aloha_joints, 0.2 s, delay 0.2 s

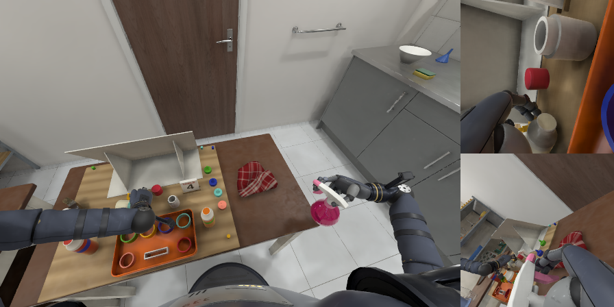R joints -10 36 24 82 118 -100 -2, 341 -344 191, -39 92 -9, 92 38 -11, 51, tips 14 15 124, 23 78 125, 6 86 125, -10 43 56, -22 42 51. L joints 59 53 -114 113 -1 -85 73, 431 343 37, 7 66 -75, -99 12 1, 66, tips 15 -7 125, 23 -87 125, 6 -88 125, -10 -40 66, -21 -39 59. Torso joints 744. Base. Camera 127 -7 701, 63 -6 -77, -9 -100 0
[1.021, 0.933, -1.997, 1.969, -0.024, -1.489, 1.283, 0.69, 0.015, -0.007, 0.125, 0.023, -0.087, 0.125, 0.006, -0.088, 0.125, -0.010, -0.040, 0.066, -0.021, -0.039, 0.059, -0.171, 0.623, 0.424, 1.424, 2.063, -1.746, -0.030, 0.54, 0.014, 0.015, 0.124, 0.023, 0.078, 0.125, 0.006, 0.086, 0.125, -0.010, 0.043, 0.056, -0.022, 0.042, 0.051, 0.744, 0.000, 0.000, 0.000]

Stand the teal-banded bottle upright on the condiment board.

[1.021, 0.933, -1.996, 1.969, -0.024, -1.490, 1.283, 0.55, 0.015, -0.011, 0.125, 0.023, -0.079, 0.125, 0.006, -0.079, 0.125, -0.010, -0.040, 0.066, -0.021, -0.039, 0.060, -0.172, 0.624, 0.424, 1.426, 2.063, -1.745, -0.028, 0.38, 0.017, 0.025, 0.123, 0.023, 0.070, 0.124, 0.005, 0.082, 0.125, -0.010, 0.043, 0.056, -0.021, 0.042, 0.051, 0.744, 0.000, 0.000, 0.000]
